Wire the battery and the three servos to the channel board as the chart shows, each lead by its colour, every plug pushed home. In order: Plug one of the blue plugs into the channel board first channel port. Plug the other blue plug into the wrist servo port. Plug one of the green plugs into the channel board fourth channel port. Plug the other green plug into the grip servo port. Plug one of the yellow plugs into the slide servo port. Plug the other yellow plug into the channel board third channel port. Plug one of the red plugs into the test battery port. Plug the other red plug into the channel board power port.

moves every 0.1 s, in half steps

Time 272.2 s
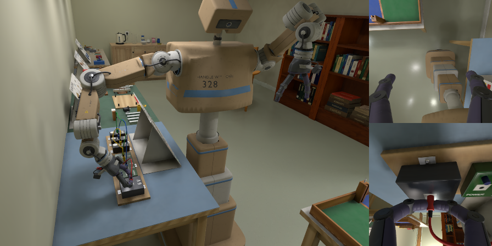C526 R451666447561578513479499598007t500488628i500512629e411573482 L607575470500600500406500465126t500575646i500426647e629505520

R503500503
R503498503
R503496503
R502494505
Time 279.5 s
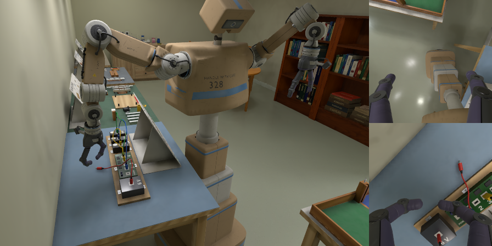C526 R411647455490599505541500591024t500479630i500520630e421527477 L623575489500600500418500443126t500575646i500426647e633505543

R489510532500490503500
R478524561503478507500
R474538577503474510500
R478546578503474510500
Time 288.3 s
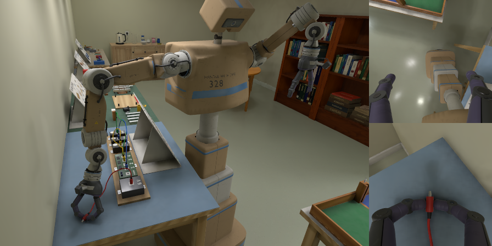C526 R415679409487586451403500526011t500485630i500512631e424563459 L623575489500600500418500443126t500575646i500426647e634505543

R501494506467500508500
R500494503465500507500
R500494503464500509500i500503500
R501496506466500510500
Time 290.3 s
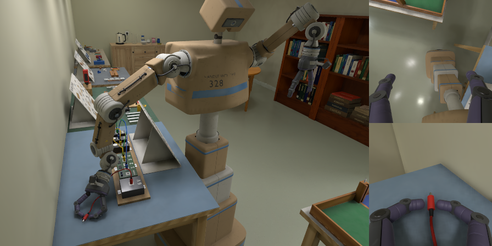C526 R415678410482549414402500520018t500482630i500517630e430590464 L623575489500600500418500443126t500575646i500426647e634505543

hold
Rt500506500i500495500
hold
hold
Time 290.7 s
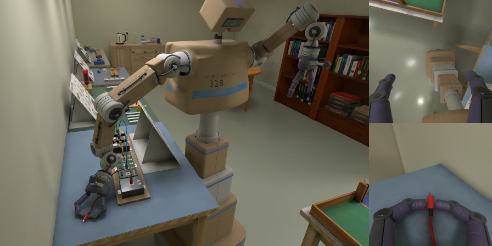C526 R415678410482549414402500520010t500487630i500514631e430590464 L623575489500600500418500443126t500575646i500426647e634505543

Rt500503500i500495500
Rt500500499i500497498
Rt500503497i500492495
Rt500506495i500488492
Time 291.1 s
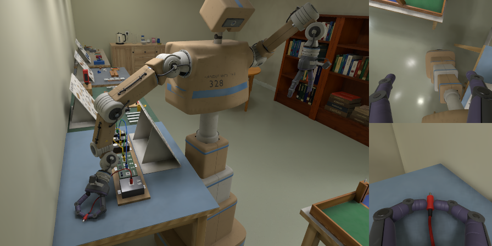C526 R415678410482549414402500520008t500487629i500511629e430590464 L623575489500600500418500443126t500575646i500426647e634505543

hold
Rt500506498i500491496
Rt500507497i500489495
Rt500504498i500493497
Rt500503499i500494498
Rt500502499i500496498
Rt500503498i500494497
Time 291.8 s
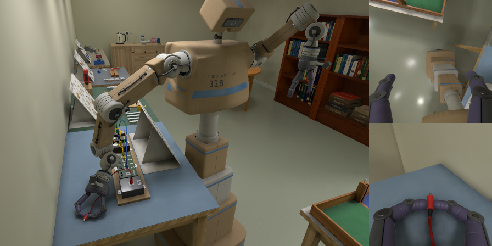C526 R415678410482549415402500520007t500487629i500512630e430590464 L623575489500600500418500443126t500575646i500426647e634505543

Rt500504498i500493496
R500494503t500505498i500492496
R500490503t500502499i500496498
R500476503508502499500i500497499
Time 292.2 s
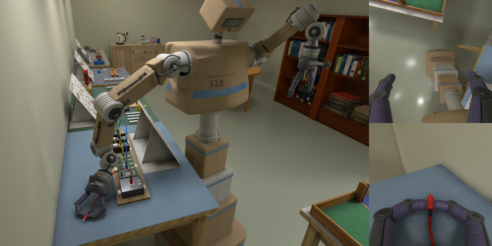C526 R415678410482549415402500521007t500487629i500511630e430589464 L623575489500600500418500443126t500575646i500426647e634505543

R500456507524502495500
R502444511535504493500t500502499
R504446515539504491500i500496498
R506448522540506489500t500503498i500495497
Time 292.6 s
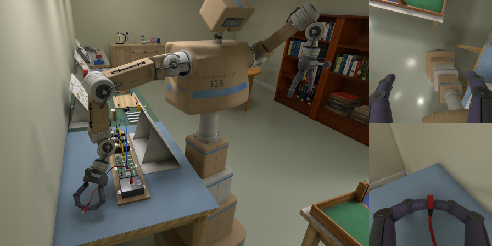C526 R416669412482568429403500524008t500487629i500512630e424568460 L623575489500600500418500443126t500575646i500426647e634505543

R505450531541508488500i500494497
R505454538541508488500t500504498
R504458542541508488500i500493497
R506464546541510488500
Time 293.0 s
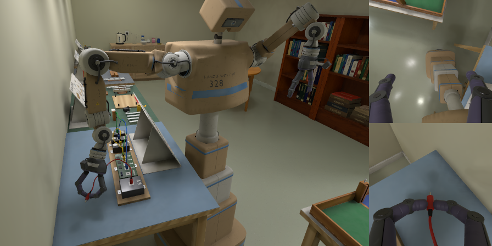C526 R417661420485585450404501529007t500487629i500511630e421547465 L623575489500600500418500443126t500575646i500426647e634505543

R505470548542512486500t500505498
R506478553542512486500
R508484560542510486500
R511488567539510486500
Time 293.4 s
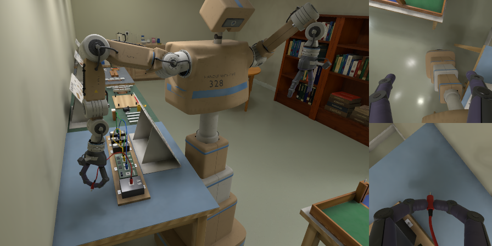C526 R419658431491597476407501536007t500488629i500511630e421537468 L623575489500600500418500443126t500575646i500426647e634505543

R510490571538512485500
R513492578539512484500
R516492581539510484500
R523494581537510482500e500504500
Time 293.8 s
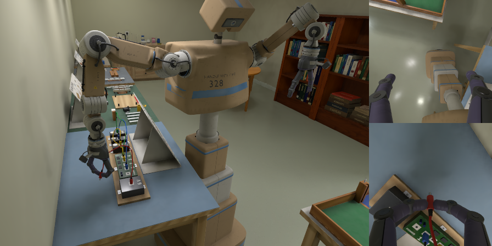C526 R422657447502600502410500544007t500488629i500511630e422534468 L623575489500600500418500443126t500575646i500426647e634505543

R528496577537510482500
R537502571537512482500
R545508567538512481500
R553516563537510480500
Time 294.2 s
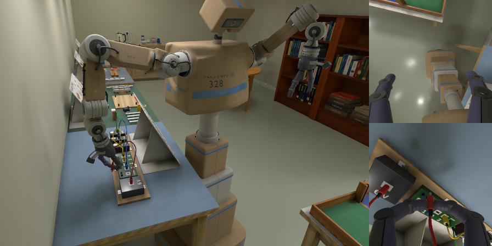C526 R430658461516595527414500551007t500488629i500511630e422537467 L623575489500600500418500443126t500575646i500426647e634505543

R557522554537508480500
R556528543532508483500t500503499i500495498
R545528530525506489500t500501500i500497499
R529522518517504493500
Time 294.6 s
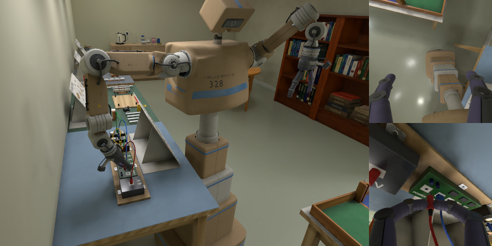C526 R441664469527586544416498555007t500487630i500512631e422548462 L623575489500600500418500443126t500575646i500426647e634505543

R516510509t500502499
R505500504503500500500i500496498
hold
hold
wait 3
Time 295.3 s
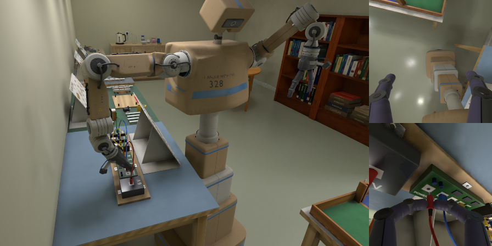C526 R442665469528584546416497555008t500487630i500512631e423552461 L623575489500600500418500443126t500575646i500426647e634505543

R499498502
hold
R499498504
hold
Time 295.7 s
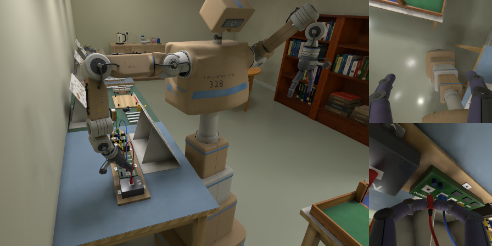C526 R442665469528584546416498555008t500487630i500512631e423552460 L623575489500600500418500443126t500575646i500426647e634505543

R500498503
hold
R506500502498500503500
R509502501495500506500
R508506503
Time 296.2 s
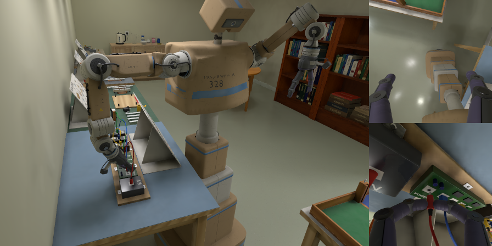C526 R442665469526585545416496555008t500487630i500512631e423552460 L623575489500600500418500443126t500575646i500426647e634505543

R505506504498500503500
hold
hold
hold
R500498503
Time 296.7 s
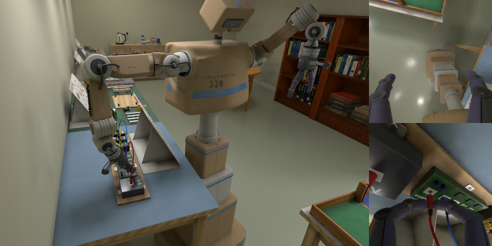C526 R443667469525586544417496555008t500487630i500512631e423553460 L623575489500600500418500443126t500575646i500426647e634505543

R500500503
R500502503
R500504503
hold
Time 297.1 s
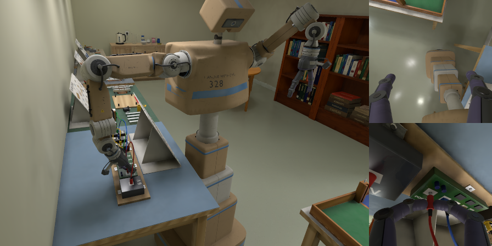C526 R443667469525586544417496555007t500487630i500511631e423553460 L623575489500600500418500443126t500575646i500426647e634505543

hold
Rt500503499i500495498
Rt500503498i500495497
Rt500505498i500492496
R502500504t500508495i500487492
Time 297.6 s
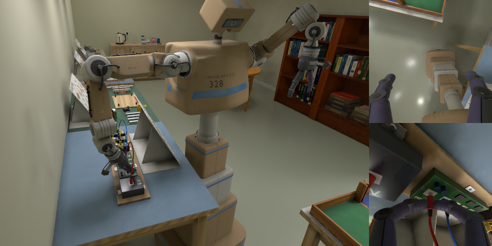C526 R443668469525586544417496555007t500488629i500511630e423553460 L623575489500600500418500443126t500575646i500426647e634505543

R502502504t500512493i500482488
R502504504i500481488
R502506504
R502508504
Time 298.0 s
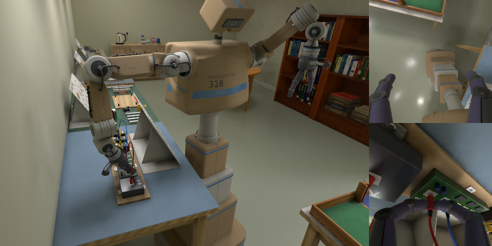C526 R443668469525586544417496555007t500488629i500511630e423554460 L623575489500600500418500443126t500575646i500426647e634505543

R502510504
R502510504
R502510504
R500508503
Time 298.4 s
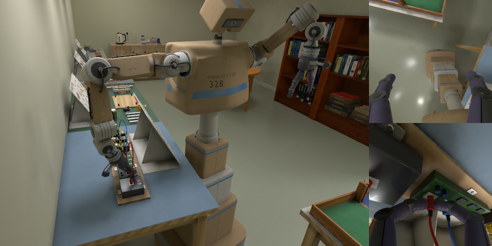C526 R443670469525586544417496555007t500488629i500512630e423555460 L623575489500600500418500443126t500575646i500426647e633505543

hold
R500506503
hold
hold
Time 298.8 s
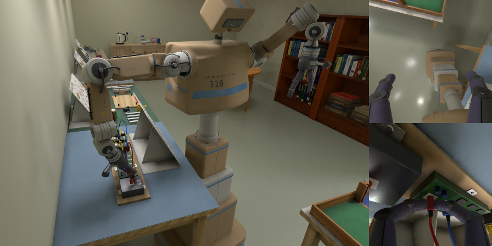C526 R443670469525586544417496555007t500488629i500512630e423556460 L623575489500600500418500443126t500575646i500426647e633505543

hold
R502508504
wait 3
R502504504
R502502504
R503498502
R503496502
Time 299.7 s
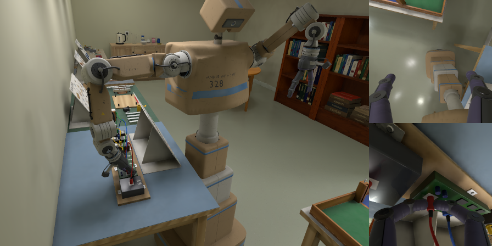C526 R443670469525586544417496555007t500488629i500512630e423555460 L623575489500600500418500443126t500575646i500426647e633505543

hold
R505496504
hold
hold
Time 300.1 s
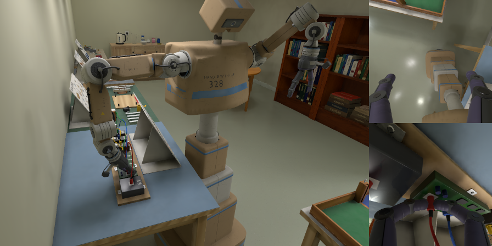C526 R443670469525586544417496555007t500489629i500512630e423555460 L623575489500600500418500443126t500575646i500426647e634505543

Rt500506496i500489494
Rt500499500i500499500
Rt500498500i500502500
Rt500495500i500504500
R502496504
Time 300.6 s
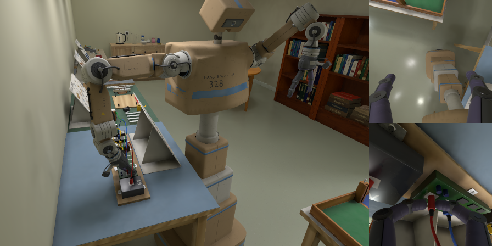C526 R444669469525586544417496555013t500485629i500515631e423555460 L623575489500600500418500443126t500575646i500426647e634505543

Ri500502500
Ri500501500
hold
R499494502
R497486498t500500501
R492480494
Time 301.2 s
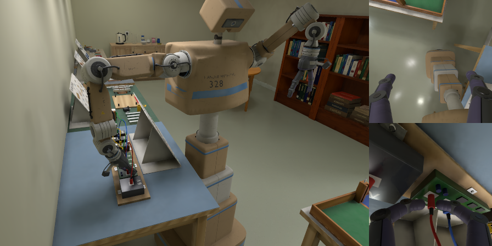C526 R443668469525586544417496555016t500483629i500516631e423554460 L623575489500600500418500443126t500575646i500426647e634505543

R490476490498500499500
R478474489498502496500
R463470490496506495500
R445468495498510496500
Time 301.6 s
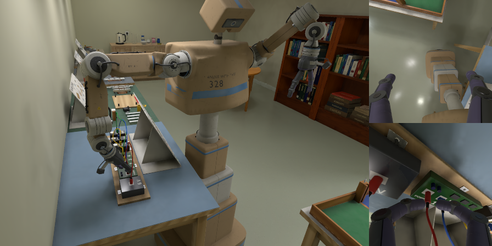C526 R439664466527586543417498556016t500483630i500516631e423550461 L623575489500600500418500443126t500575646i500426647e634505543

R434462496500512497500
R427458499498514499500
R427452502498514499500
R445460505500512500500
